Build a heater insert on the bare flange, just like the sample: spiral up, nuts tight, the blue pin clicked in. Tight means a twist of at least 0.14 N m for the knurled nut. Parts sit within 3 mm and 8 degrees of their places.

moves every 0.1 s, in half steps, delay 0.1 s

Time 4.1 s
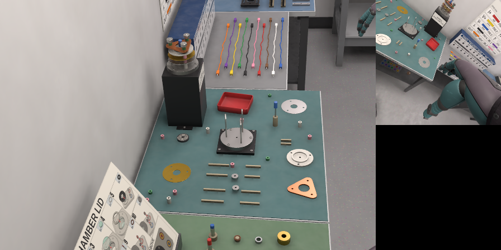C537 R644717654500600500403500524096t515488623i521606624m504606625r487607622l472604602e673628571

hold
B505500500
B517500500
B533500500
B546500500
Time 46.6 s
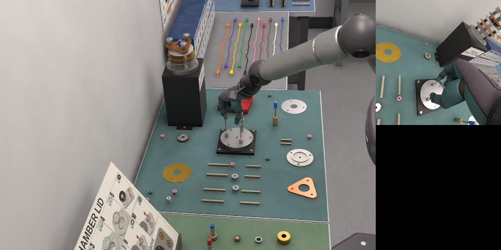C537 R512756599501600501424500565017t515524624i515570626m506543574r490540566l479539560e591654538

R440498438497460501500
R439498439500460500500
R437498439499460502500e482498532
R438498437499462502500e481502529
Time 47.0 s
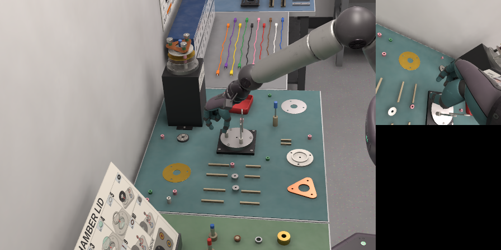C537 R500756588500600501410500544017t515524624i515570626m506543574r490540566l479539560e589652544

R438498437497462501500e477504534
R440500438498462499500
R439506439500464500500
R439518439499468502500
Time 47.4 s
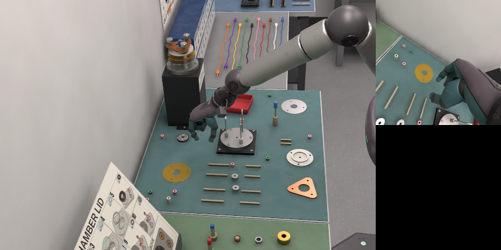C537 R489757576501600500403501522017t515524624i515570626m506543574r490540566l479539560e584654549

R437528439499472502500
R437538439499476502500
R436546436499478502500
R438550437499480502500
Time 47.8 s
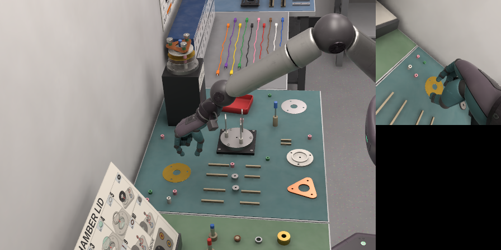C537 R477763565500600501400500506017t515524624i515570626m506543574r490540566l479539560e576662550

R440550438497480501500
R441550440497480501500
R445550446499482502500
R456550456500486500500
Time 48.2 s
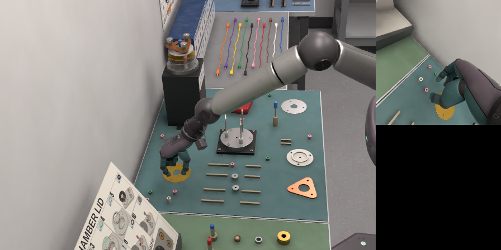C537 R466773554500600500400500494017t515524624i515570626m506543574r490540566l479539560e568674550

R469548469499490502500
R483544483499494502500
R493538495
R500526500
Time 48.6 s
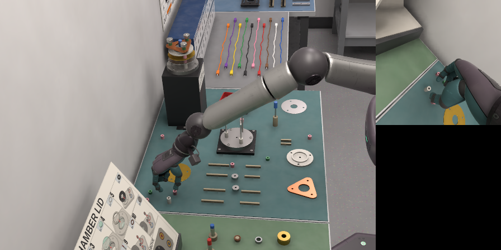C537 R462781550500600500401500489017t515524624i515570626m506543574r490540566l479539560e564682550

R502514501
R503506499
R502502501
hold
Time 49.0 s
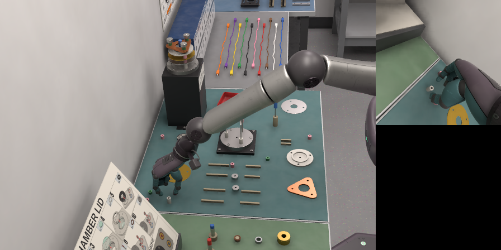C537 R461783549500600500401500489017t515524624i515570626m506543574r490540566l479539560e563683551

hold
hold
R502506501
R502516501
R502528501
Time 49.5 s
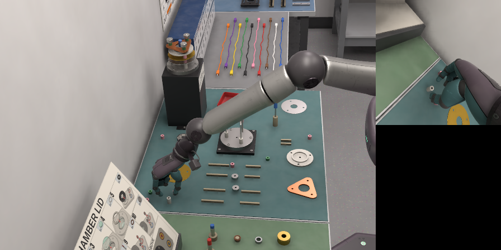C537 R461785549500600500401500489017t515524624i515570626m506543574r490540566l479539560e562684551

R501534503e491528497
R503532503
R504524501
hold
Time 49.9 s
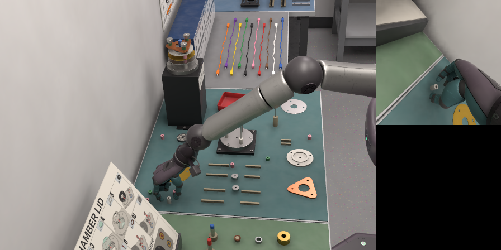C537 R461790549500600500401500489017t515524624i515570626m506543574r490540566l479539560e561688551

R502504501
hold
Rt500505500i500494500
hold
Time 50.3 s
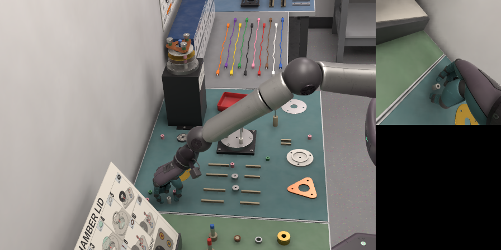C537 R461791549500600500401500489016t515525624i515569626m506543574r490540566l479539560e561689551

Rt500505500i500494500
Rt500504500i501493500
Rt500504500i501494500
Rt500504500i501493500
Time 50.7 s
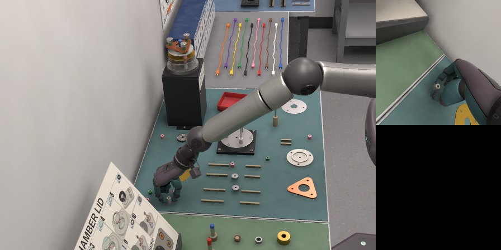C537 R461791549500600500401500489005t515531624i516560626m506544574r490540566l479539560e561689551

Rt500504500i501493500
Rt500502500
Rt500505498i501494497m500500499
Rt501511496i502490495m500500497r500500497l500500497
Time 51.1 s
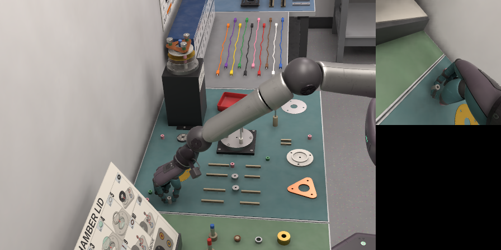C537 R461791549500600500401500489003t515532625i516556626m506544574r490540566l479539560e561689551

Rt501516495i502487494l501500497
Rm500500497r500500497
Rm500500497r500500497l501501498
Rt502513496m500500497l500500498
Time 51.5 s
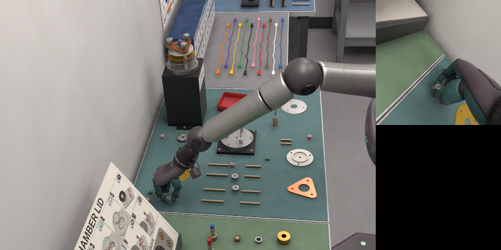C537 R461791549500600500401500489001t515534624i516556625m506544570r490540562l479539556e561689551

Ri502486495m500500497r500500497l500500498
Rm500500497r500500497l500500498
hold
R504492501m500500497r500501497l500501498
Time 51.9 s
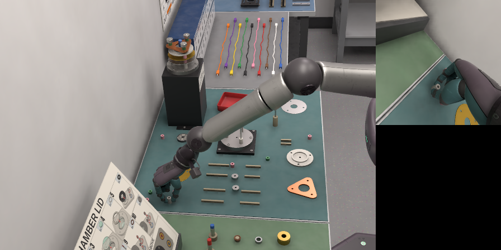C537 R461791549500600500401500489001t516534624i516556625m506544567r490540559l479540554e561689551

R504484501
R505470504m500500497l500501498
R508458507
R518448519t500513496m500501498r500501499l500501499
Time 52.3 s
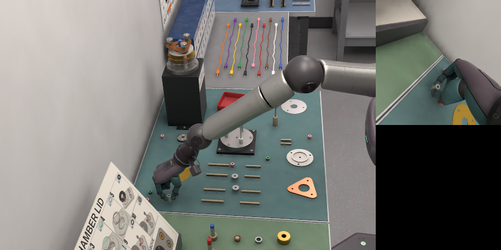C537 R462787550500600500401500489001t516534624i516556625m507544564r490541557l478541552e562685551

R530442534500498500500
R545440551
R554438562r500502499
R561436567498496499500
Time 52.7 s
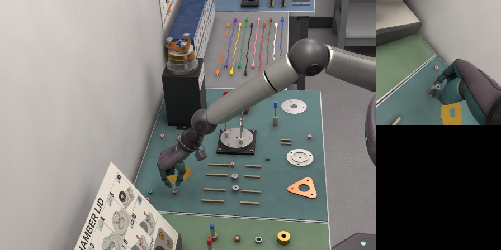C537 R468777557500600500401500489001t516534624i516556625m507545563r490542556l478542551e566673557

R562436569
R564436570501496498500
R564438570501496498500
R564438570e551440546
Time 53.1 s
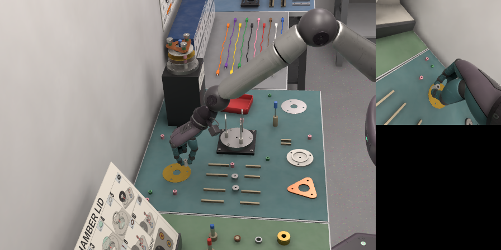C537 R479766569500600500401500486001t516534624i516556625m507545563r490543556l478542551e574659568

R563440572e552444544
R563446572500498500500e552450544
R564454575e551456548
R567470578500498500500e549464552
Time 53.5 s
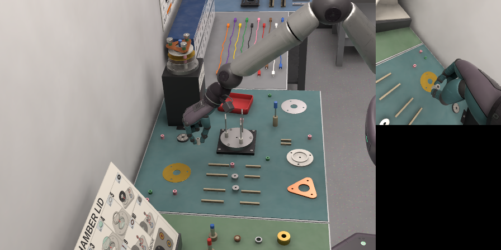C537 R490756582500600500401500485001t516534624i516556625m507545563r490543556l478542551e584649577

R569482580
R572494582
R574498584
R574500584
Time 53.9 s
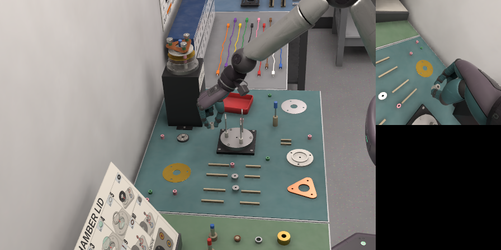C537 R502754596500600500401500485001t516534624i516556625m507545563r490543556l478542551e593644587

R573500586
R574500584
R574502584
R569504578e534492536
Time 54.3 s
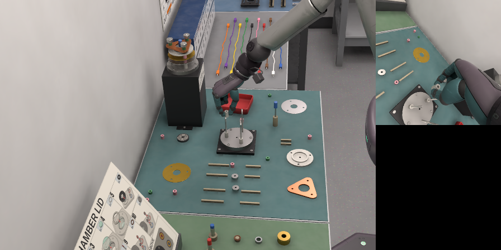C537 R514755612500600500401500485001t516534624i516556625m507545563r490543556l478542551e601642597

R565506573
R553508558
R542510543
R526510527
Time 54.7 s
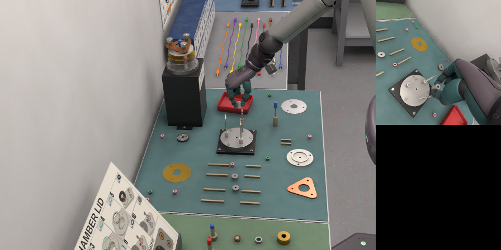C537 R524756623500600500401500485001t516534624i516556625m507545563r490543556l478542551e605641602

R514506514
hold
R504500501
hold
hold
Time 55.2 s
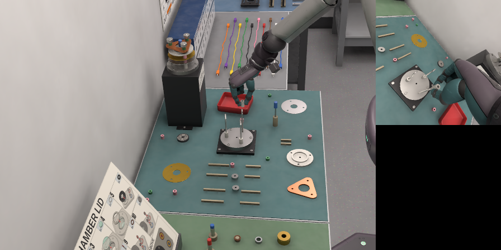C537 R526757625500600500401500485001t516534624i516556625m507545563r490543556l478542551e606641604

R500502500
R498506499
R498510499
R500510500
R502510501500500500500
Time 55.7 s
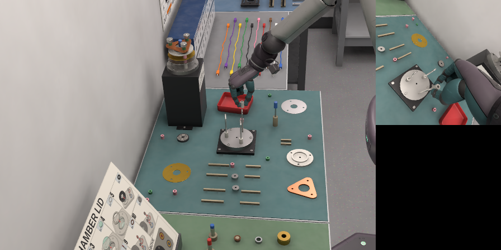C537 R525759625500600500401500484001t516534624i516556625m507545563r490543556l478542551e605642605

hold
R503506499
hold
R503504499
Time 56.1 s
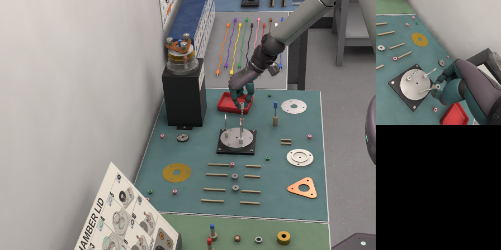C537 R525760625500600500401500484001t516534624i516556625m507545563r490543556l478542551e605643606

R503504499
R503506499
hold
R502504501
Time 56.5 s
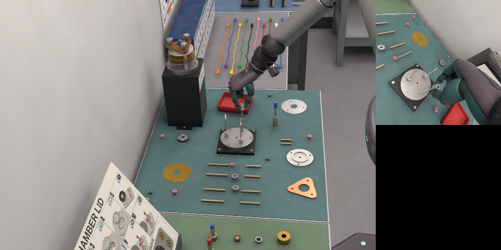C537 R525761624500600500401500484001t516534624i516556625m507545563r490543556l478542551e604643606

R502502501
R502504501
hold
R502502501
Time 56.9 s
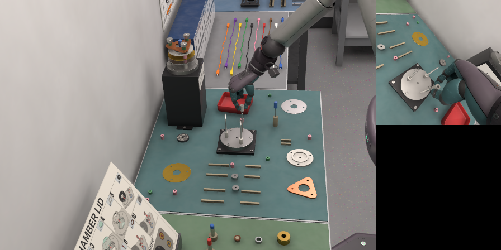C537 R525762625500600500401500484001t516534624i516556625m507545563r490543556l478542551e604644607

hold
hold
hold
R503502499t500511496i502489496r499500500
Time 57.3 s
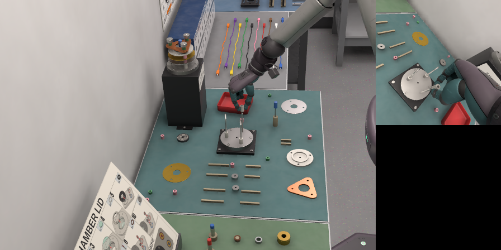C537 R525762625500600500401500484001t516534624i516556625m507545563r490543556l478542551e604644607

R503506499t500509497i502491497
R503510499t499508497i501492497
R502512501t499507498i501493497
R502512501i501493498
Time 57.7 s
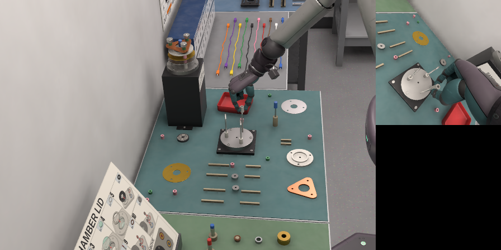C537 R525763625500600500401500485002t515534624i516556625m507545563r490543556l478542551e604645608

R502512501t500506499i501494498m500500501r500500501
R503510499l500500501
R503512499t500505499m500500502
R504514499r500499501
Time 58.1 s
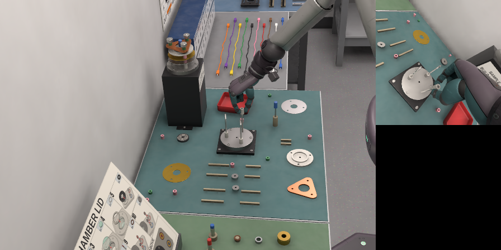C537 R525765625500600500401500484002t515534624i516557625m507545564r490543557l478542552e603646610

R502496501m500499501l501499501
R502488501m500499501
hold
hold
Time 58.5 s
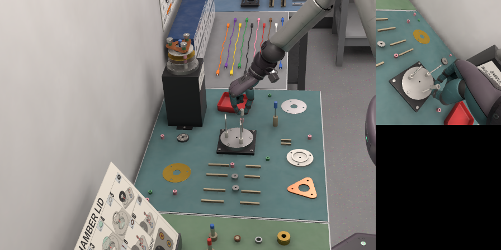C537 R525765625500600500401500484002t515534624i516557625m507544565r490542558l478541553e603645610

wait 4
R502500501
hold
R502502501
R502504501t501505498i501495498r500500501
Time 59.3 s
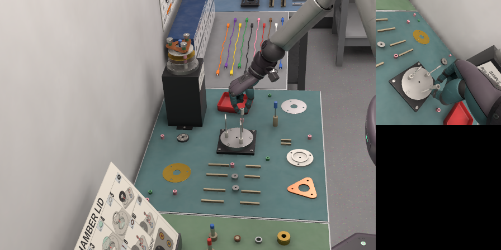C537 R525765625500600500401500484002t515534624i516557625m507544565r490542558l478541553e603646610

R502506501
R503508499
R503508499
R503510499
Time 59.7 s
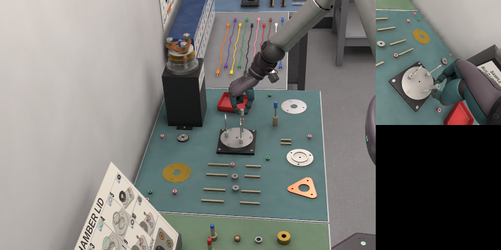C537 R525767625500600500401500485002t515534624i516557625m507544566r490542558l478541553e603646611

R503510499
R501510498
R501510498
R502510501
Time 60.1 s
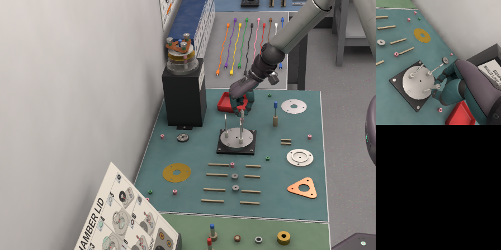C537 R525769625500600500401500484002t515534624i516557625m507544566r490542558l478541553e602648613

R502510501
Ri500495499m500500501l500500501
hold
hold
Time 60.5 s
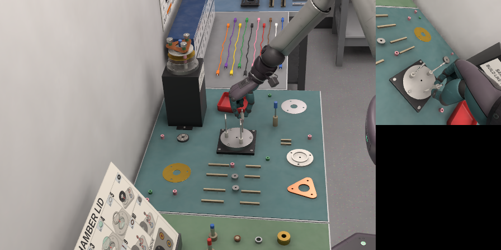C537 R525770625500600500401500484002t515534624i516557625m507544566r490542559l478541553e602648614

hold
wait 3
R501498498
hold
hold
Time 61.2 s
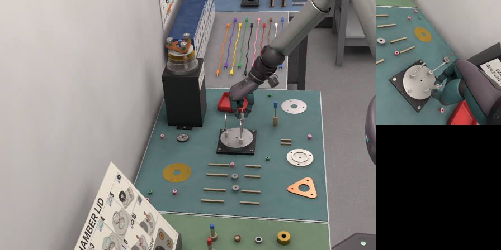C537 R525770624500600500401500484002t515533624i516557626m507544566r490542559l478541554e602648614

hold
Rt500503499i500497499
R503496499t500501500i500499500
R503490499t500498500i500502500
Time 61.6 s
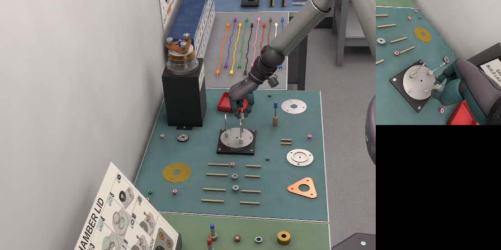C537 R525770624500600500401500484003t515533624i516557626m507544566r490542559l478541554e602648614

R503486499t500496500i499504500
R502488501t500492500i499511500m500500501r500500501l500500501
Rt500491500i499512500m500500502r500500502l500500502
R502496501t500496501i500508500
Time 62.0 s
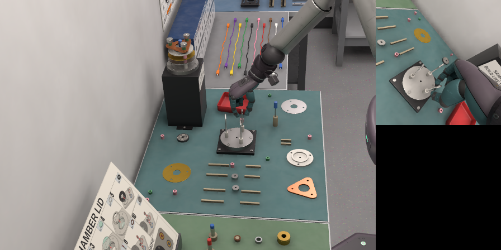C537 R525768624500600500401500484014t515526624i515566626m507544567r490542560l478541554e602647612

Rm500500502r500500502
Rt500501500m500500502r500500502l500500502
hold
Rm500500502r500500502
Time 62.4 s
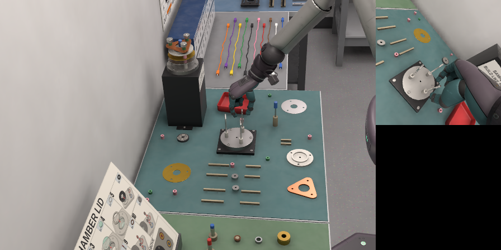C537 R525768624500600500401500484017t515525624i515569626m507544570r490542562l478540557e602647612

R503490499m499500502r500500502l501500501
R503478499t500499500m499500502r500500502
R502460501m500500502l500500501
R506446502t500497500i500503500m500500502r500499501l500499501
R518446515m500500502r500499501
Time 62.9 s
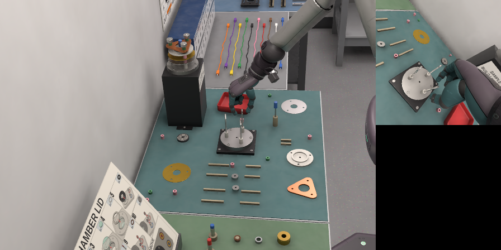C537 R525764624500600500401500484017t515524624i515570626m506544572r490542564l478540558e604644608

R534454529t500495500i500505500
R554472550t500494500i499506500m500500501r500499501l501500501
R568486563500498500500l501500501
R580496574t500492500i500507500
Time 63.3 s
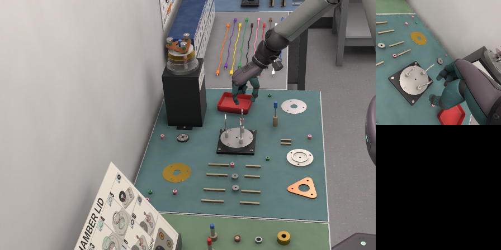C537 R531757630500600500401500484026t515518624i515576626m506544574r490540566l479540559e610641606

R583500577t500495500i500504500
R583500577t500490500i500509500e524500522
R581500576t500496500i500504500e522502521
R580502574500498500500t500489500i500511500
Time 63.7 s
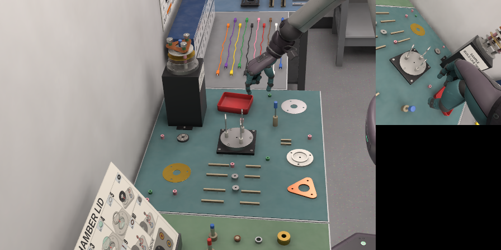C537 R546756644500600500401500484039t515510624i515584626m506544574r490540566l479539559e616640610

R581506574t500495500i500505500
R580520567t500488500i500512500
R576534560t500493500i500506500
R567550550t500488499i500511498
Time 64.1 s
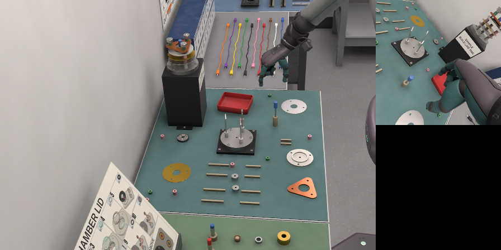C537 R559759657500600500401500483055t515500625i515595626m506544574r490540566l479539559e619643617

R561558542t500493500i500506499
R547554530t500492499i500508498
R534540519
R518522509
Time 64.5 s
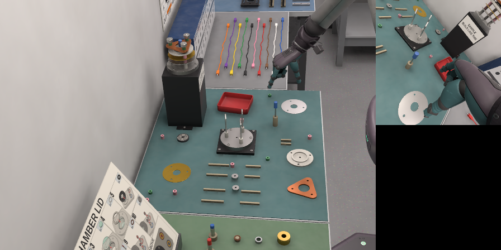C537 R569768664500600500401500483069t515489624i515605624m506544574r490540566l479539559e621648625

hold
hold
hold
hold
hold
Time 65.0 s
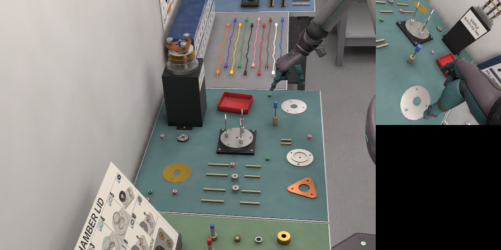C537 R571770665500600500401500483072t514488623i515606624m506544574r490540566l479539559e622649626

hold
R501498496
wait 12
R501506498t501503501
R501514498t500510502i500495502
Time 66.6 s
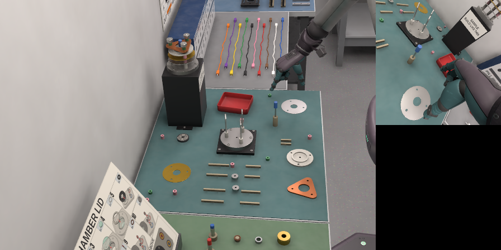C537 R571770665500600500401500483071t515488623i515606624m506544574r490540566l479539559e622649626

R503528499i500489502
R503540499t500512500i500489501
R503550499t500510497i500488497
R503554499t500509493i500489492
